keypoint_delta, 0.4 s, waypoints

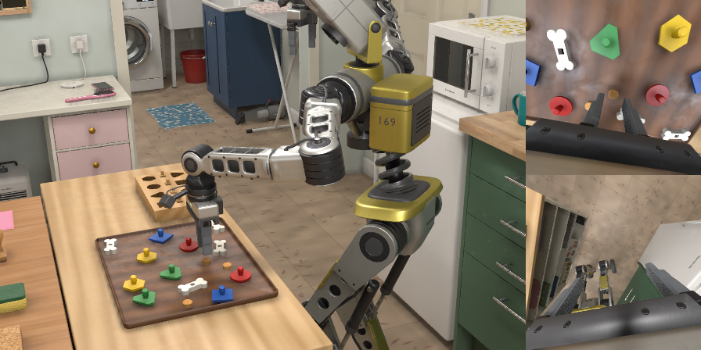R 111 453 2270, 0 100 0, 54 0 84, 110. L -156 749 1498, 0 100 0, -34 0 94, 33. Base. Camera 800, -1 36 93, 100 3 0

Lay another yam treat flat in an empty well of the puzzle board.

R500500500 L501529502500501499500501499 B500500500
